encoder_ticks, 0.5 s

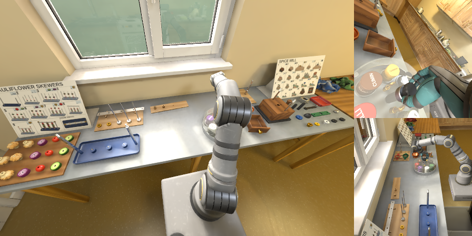R joints 20 32 -1 79 -27 95 134, 411 -229 126, 0 1 -100, -88 -48 0, 31, tips 13 18 105, 18 62 106, 3 61 105. Torso joints 445. Base. Camera 16 142 635, 64 -13 -75, -20 -98 0
2277,2410,2035,2943,1743,3128,3567,31,13,18,105,18,62,106,3,61,105,445,0,0,2048

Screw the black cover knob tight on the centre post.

2341,2129,2106,3332,1540,2632,3065,39,13,14,105,18,65,106,3,65,105,445,0,0,2048
